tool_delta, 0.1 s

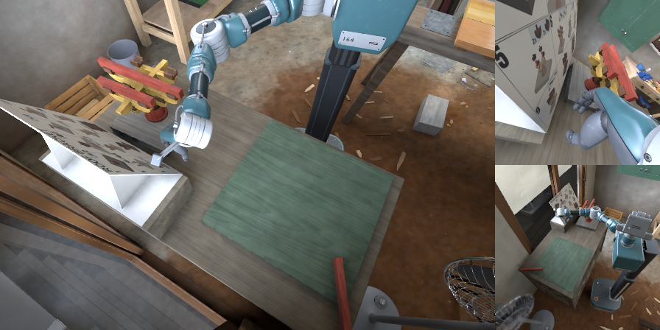R -211 692 412, 0 100 -1, -73 1 68, 42, tips 15 19 124, 23 75 125, 7 75 125, -10 40 66, -21 39 59. Base. Camera 1707, 0 88 47, 100 0 0

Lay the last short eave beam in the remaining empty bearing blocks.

R501501500500500500501t500500500i500499500r500500500l500500500 B510503545
